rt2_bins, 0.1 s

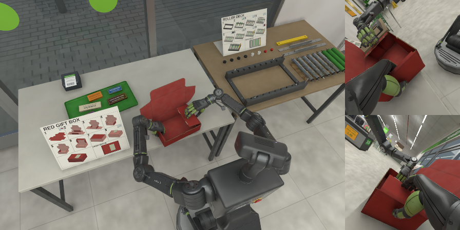R 549 -15 88, -8 55 -83, -11 82 56, 71, tips 15 4 125, 21 89 125, 4 90 125, -13 90 121, -28 92 108. L 524 226 28, 0 -1 -100, 6 100 -1, 2, tips 17 -42 121, 20 -60 125, 5 -58 125, -12 -55 122, -27 -54 108. Base. Camera -155 415 1319, 51 -21 -83, -35 -94 2

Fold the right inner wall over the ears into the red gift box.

0 128 126 120 116 125 128 111 128 133 127 128 121 128 128 122 127 128 121 128 128 121 128 128 128 128 128 128 128 255 128 128 128 128 128 128 128 128 128 128 128 128 128 128 128 128 128 128
